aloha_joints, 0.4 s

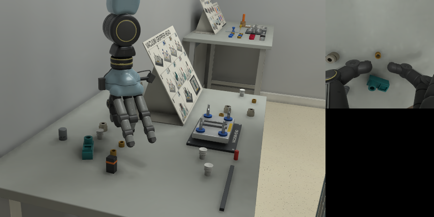R joints -29 78 3 99 -18 4 -95, 532 306 59, -3 2 -100, -80 60 3, 30, tips 0 -28 158, 30 125 157, 0 26 161, -30 125 157. Torso joints 909. Base. Camera 49 1141 488, 37 -86 -35, -91 -41 5
[-0.512, 1.357, 0.055, 1.729, -0.321, 0.078, -1.653, 0.20, 0.000, -0.028, 0.158, 0.030, 0.125, 0.157, 0.000, 0.026, 0.161, -0.030, 0.125, 0.157, 0.909, 0.000, 0.000, 0.000]

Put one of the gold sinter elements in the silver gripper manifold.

[-0.510, 1.365, 0.054, 1.727, -0.323, 0.065, -1.653, 0.20, 0.000, -0.027, 0.158, 0.030, 0.125, 0.157, 0.000, 0.026, 0.161, -0.030, 0.125, 0.157, 0.909, 0.000, 0.000, 0.000]
